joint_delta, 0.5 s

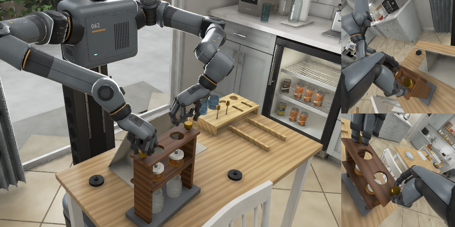R joints 80 81 -94 117 71 -34 32, 592 -200 309, -1 -1 -100, 85 53 -1, 13, tips 17 25 123, 25 65 125, 6 45 64, -14 43 56. L joints 72 43 -61 87 113 -74 -59, 558 9 331, 0 0 -100, 36 93 0, 55, tips 17 -11 124, 27 -82 125, 6 -83 125, -13 -40 67. Torso joints 733. Base. Camera 1259 -703 937, -64 58 -51, 66 75 3

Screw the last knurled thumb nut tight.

R496497498498493503504487t503515497i499486495m500500500r500500500 L474581478617429629702498t500499500i500501500m500501500r500499500 T503 B500500500
